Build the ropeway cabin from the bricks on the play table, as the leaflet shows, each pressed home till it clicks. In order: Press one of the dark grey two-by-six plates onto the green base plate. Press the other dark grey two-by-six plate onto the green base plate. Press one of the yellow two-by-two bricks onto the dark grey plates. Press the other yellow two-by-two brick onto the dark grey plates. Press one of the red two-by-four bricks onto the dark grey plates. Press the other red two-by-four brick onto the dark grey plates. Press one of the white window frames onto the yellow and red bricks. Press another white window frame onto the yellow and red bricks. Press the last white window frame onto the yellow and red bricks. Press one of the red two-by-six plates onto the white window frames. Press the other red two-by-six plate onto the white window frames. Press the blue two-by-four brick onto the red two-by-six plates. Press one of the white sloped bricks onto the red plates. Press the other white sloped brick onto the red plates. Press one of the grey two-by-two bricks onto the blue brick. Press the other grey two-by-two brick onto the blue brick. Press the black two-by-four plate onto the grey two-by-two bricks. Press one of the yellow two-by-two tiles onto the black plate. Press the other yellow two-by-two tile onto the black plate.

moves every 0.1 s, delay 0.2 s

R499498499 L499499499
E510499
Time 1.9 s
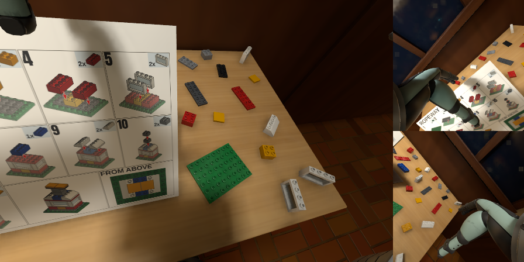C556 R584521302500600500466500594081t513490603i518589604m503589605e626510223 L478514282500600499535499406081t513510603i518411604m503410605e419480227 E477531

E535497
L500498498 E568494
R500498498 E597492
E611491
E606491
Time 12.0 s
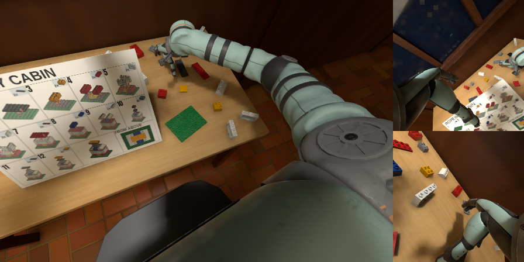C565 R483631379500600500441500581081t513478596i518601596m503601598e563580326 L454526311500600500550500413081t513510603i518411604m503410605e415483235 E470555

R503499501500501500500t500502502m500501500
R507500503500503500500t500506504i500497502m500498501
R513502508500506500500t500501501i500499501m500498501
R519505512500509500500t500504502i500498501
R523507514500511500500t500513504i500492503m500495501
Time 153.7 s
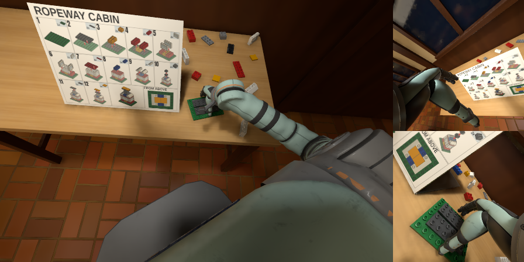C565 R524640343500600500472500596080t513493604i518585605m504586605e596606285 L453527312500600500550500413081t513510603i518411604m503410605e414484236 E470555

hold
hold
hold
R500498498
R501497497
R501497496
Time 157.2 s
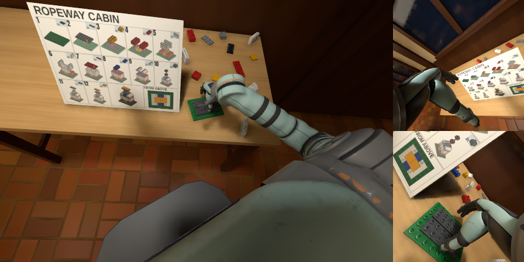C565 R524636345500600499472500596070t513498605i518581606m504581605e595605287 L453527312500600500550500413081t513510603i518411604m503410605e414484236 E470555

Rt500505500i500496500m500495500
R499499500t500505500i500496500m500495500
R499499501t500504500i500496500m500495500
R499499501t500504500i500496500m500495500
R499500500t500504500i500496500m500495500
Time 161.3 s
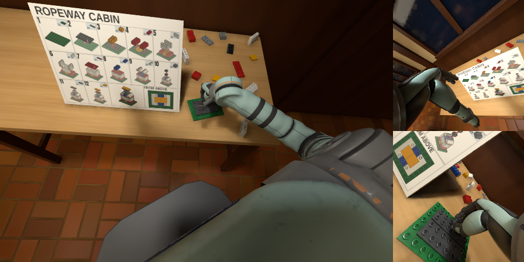C564 R523640348499600502472498596000t513537603i517543603m504540604e594606288 L453527313500600500550500413081t513510603i518411604m503410605e414484237 E470555

R500505497499500499500
R500502497
R500500497
R500498498
R500497498
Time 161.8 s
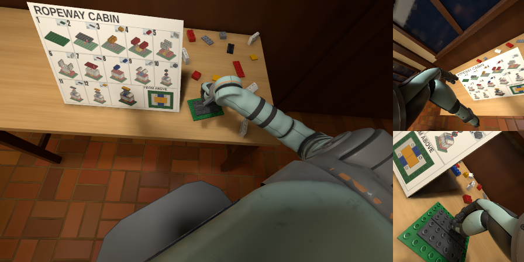C565 R523639347500600501472499596000t513537603i517544604m504540604e594606288 L453527312500600500550500413081t513510603i518411604m503410605e414484236 E470555

R500496498
hold
hold
hold
hold
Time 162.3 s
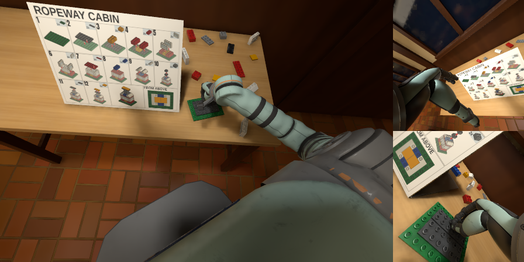C565 R523639346500600500472500596000t513537603i518544604m504540604e594606287 L453527312500600500550500413081t513510603i518411604m503410605e414484236 E470555

R500499498
R501498496
R502498495
R502499495
R501499496
R500500497
hold
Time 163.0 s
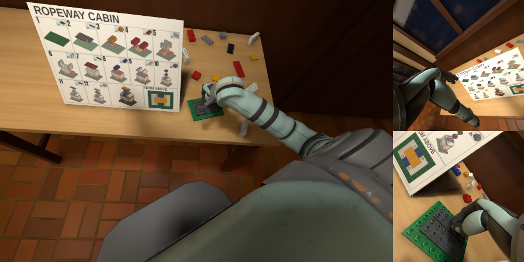C565 R524639345500600500472500596000t513537603i518544604m504540604e595605286 L453527312500600500550500413081t513510603i518411604m503410605e414484236 E470555

hold
R500499499
R500500499
hold
R500500499
R500501499
hold
R500498499
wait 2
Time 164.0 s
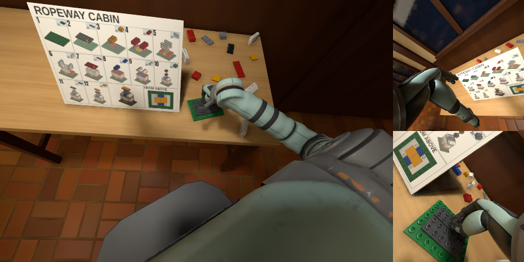C565 R524639345500600501472499596000t513537603i518544604m504540603e595606286 L453527312500600500550500413081t513510603i518411604m503410605e414484236 E470555

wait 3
R499499499
R499502499
R500504498
R500506498
R500508498
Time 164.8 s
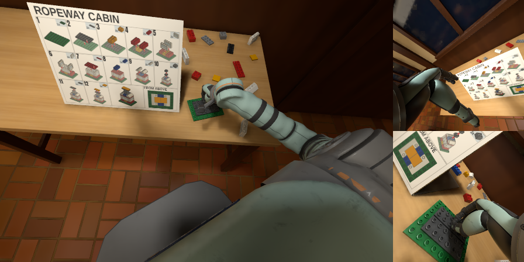C565 R524639345500600501472499596000t513537603i518544604m504539603e595606286 L453527312500600500550500413081t513510603i518411604m503410605e414484236 E470555

R500507499
R500508499
R500509498t501507497
R500509498t500502500i500499500m500503503
R501510498
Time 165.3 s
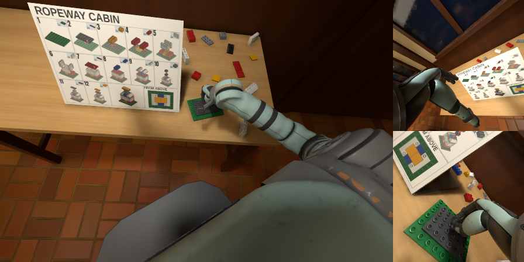C564 R524641346500600501472499596000t513537603i518544604m504537601e595606286 L453527313500600500550500413081t513510603i518411604m503410605e414484237 E470555

hold
R501510498t500502499
R500511498
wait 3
R500502499
R500504498
R500504498
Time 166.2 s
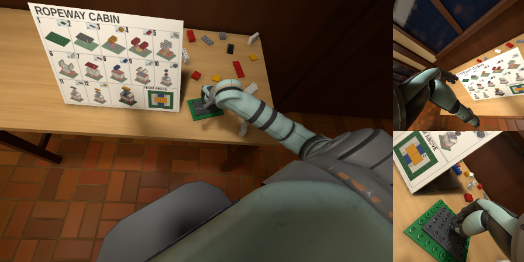C564 R524641346500600501472499596000t513536603i518544604m504537601e594606287 L453527313500600500550500413081t513510603i518411604m503410605e414484237 E470555

R500501497
R500499498
R500498498
R500498499
R500498501t500503499
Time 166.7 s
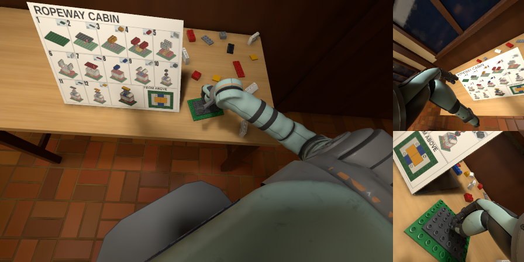C565 R524640345500600500472500596000t513536603i518545605m504538602e595606286 L453527312500600500550500413081t513510603i518411604m503410605e414484236 E470555

R499498501t500504499i500497499m500501501
R500498499t500505498i500496498
Rt500506498
Rt500507497i499495498m500499499
Rt501508497i499495498
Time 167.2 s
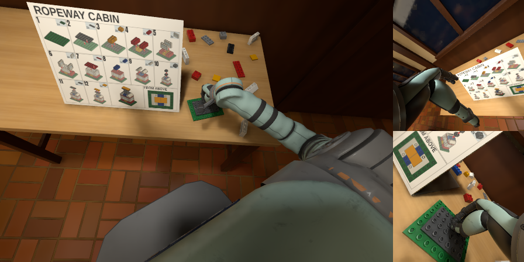C565 R524640345500600500472500596000t513537603i518545604m504539604e595606286 L453527312500600500550500413081t513510603i518411604m503410605e414484236 E470555

Rt501509497i499494498
Rt501508497
R500501499
R500504499t501508497m500498500
R500506499
R500509499
R500511499i499493497
R500512499
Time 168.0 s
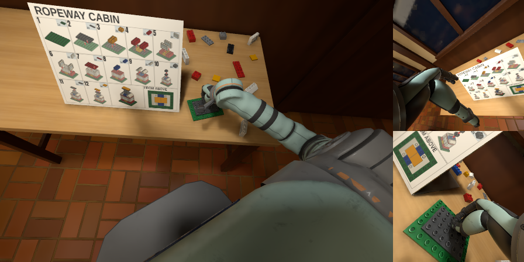C564 R524640346500600501472499596000t513539603i518545605m504539603e595606286 L453527312500600500550500413081t513510603i518411604m503410605e414484236 E470555

R500513500t501503499i500496499m500501501
Rt501500500i500497499
R501514500
R501513500
hold
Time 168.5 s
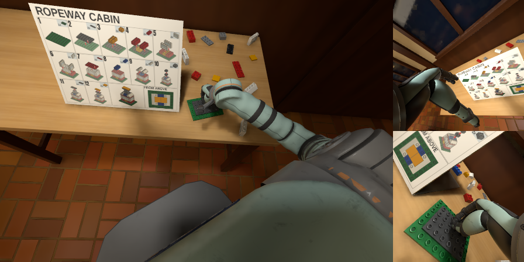C564 R524640346500600502472499596000t512539602i518546605m504538603e594606287 L453527313500600500550500413081t513510603i518411604m503410605e414484238 E470555

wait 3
R501514500
hold
hold
R501504501499500500500
R501506500t501500501i500497499m500503502
R501505499t500497501i500499499m500506502
R501502498t500494502i500502500m500509502
R501500499t500493502
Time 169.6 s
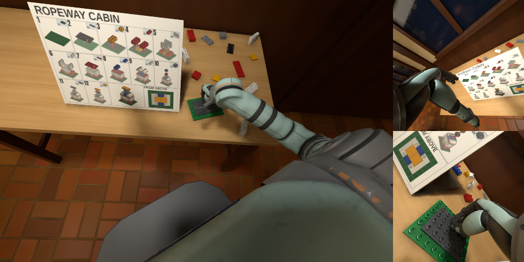C564 R524640346500600501472499596000t513538602i518545605m504538603e594606286 L453527313500600500550500413081t513510603i518411604m503410605e414484237 E470555

R500498500t500491503
R500497500t499492502m500505502
R499497501t500497501i500501501m499505503
R499497502t500501500m500502501
R499498502m499500500
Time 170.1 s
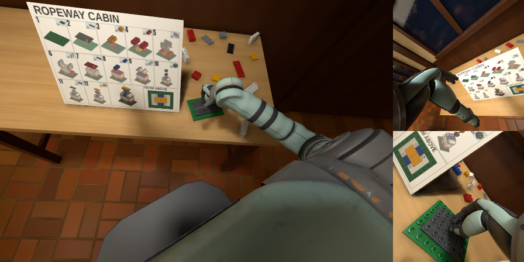C565 R524639345500600501472500596003t513531605i518547605m504546605e594606286 L453527312500600500550500413081t513510603i518411604m503410605e414484236 E470555

R499499501m500499500
Rm500499500
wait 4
R499500499
Ri500501500
hold
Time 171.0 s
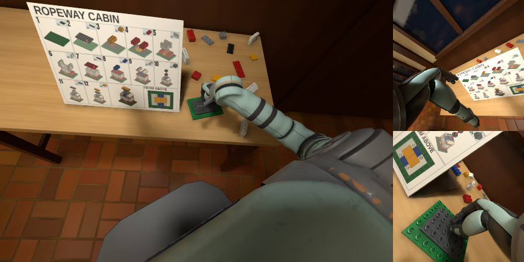C565 R523639346500600501472499596003t513532605i518547605m503547606e594606287 L453527312500600500550500413081t513510603i518411604m503410605e414484236 E470555

hold
R500501499m500501500
R500503499
R500506499
R500508499i501503501
R500509499m500504502
R500510499t500499500i501506502
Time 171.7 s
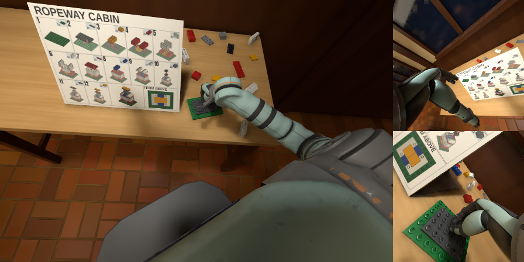C564 R523640347500600501472499596000t513532605i517545604m504545604e594606287 L453527312500600500550500413081t513510603i518411604m503410605e414484236 E470555

R500511500m500506503
R500512500i501507502
Rm500507504
Ri501508502m500508504
R500512500i501509503m500508505
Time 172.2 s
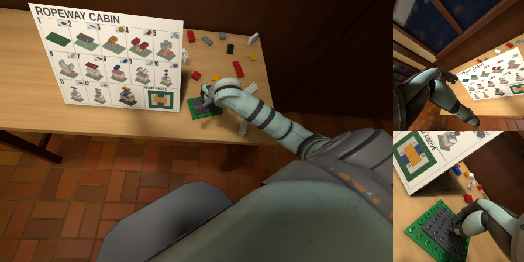C564 R523641348500600502472498596000t513532604i518544604m504544603e593607288 L453527313500600500550500413081t513510603i518411604m503410605e414484238 E470555

Rt500498500m499509505
Ri500510503
Rm499510506
R500512500i500511503
Ri500507502m500508504
Rt501503499i500501500m500504502
Rt501505499i500499500m500502502
Rm500502502
Ri500499500
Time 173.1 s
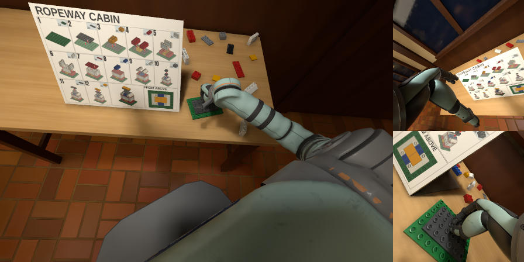C564 R523641348500600502472498596000t512532604i517544604m504544603e593607288 L453527313500600500550500413081t513510603i518411604m503410605e414484237 E470555

hold
R500500501
R501499500t501502500i500502501m500503502
R501497500t500499501i500504501m500504502
R501491497t500497501
R500488497t500496501i501504501m500504502
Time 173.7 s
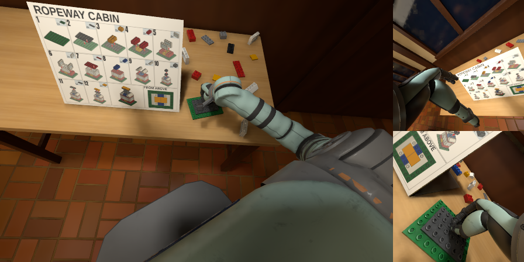C565 R523640347500600500472500596000t512533604i517544604m504544603e593606286 L453527313500600500550499413081t513510603i518411604m503410605e414484236 E470555

Rt500498500 L500498497
Ri500501500m500501500
hold
hold
R504496499500498500500t500495500i500505500m500505500
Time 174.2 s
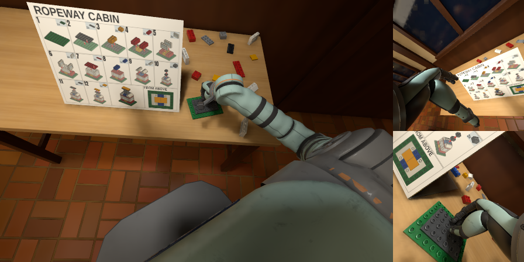C565 R523637346500600501472499596006t512530604i518549605m504549605e594606287 L453527312500600500550500413081t513510603i518411604m503410605e414484236 E470555

R508492499500495500500t500489500i500511500m500510500
R514490499500491500500t500484500i500515500m500514500
R519489499500487500500t500484500i500516500m500515500
R521491500500485500500m500511500
R521495501499483500500
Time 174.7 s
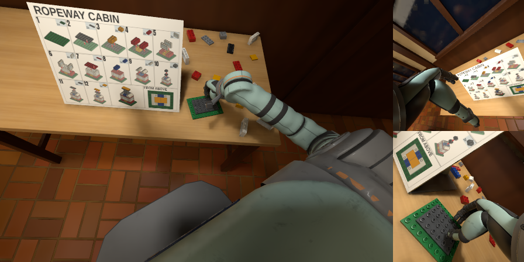C565 R528634346500600501462499593029t512519605i518560605m504560605e599602287 L453527312500600500550500413081t513510603i518411604m503410605e414484236 E470555

R521497501499483500500
R520497500500484500500
R520497500500484500500
R521497501500483500500
R521498501500483500500
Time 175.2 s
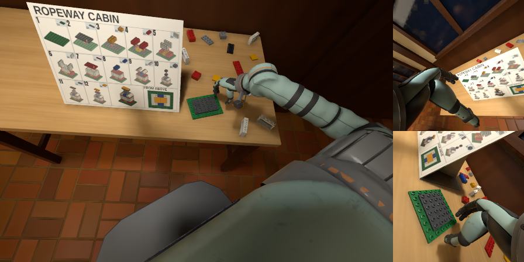C565 R539633347500600500435500576046t512510604i518569605m504568605e613587286 L453527312500600500550500413081t513510603i518411604m503410605e414484236 E470555

R521498500500483500500
R521497500500484500500
R521497501500484500500
R520499500500484500500
R519501499500484500500
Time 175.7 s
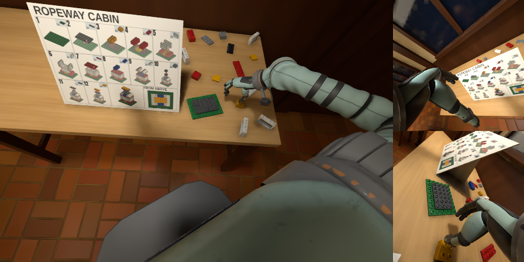C565 R551632348500600500415500552046t512510604i518569605m504568605e620572286 L453527312500600500550500413081t513510603i518411604m503410605e414484236 E470555

R516505500500486500500
R512510500500489500500
R508510499500493499500
R505506499500496499500
R502502499
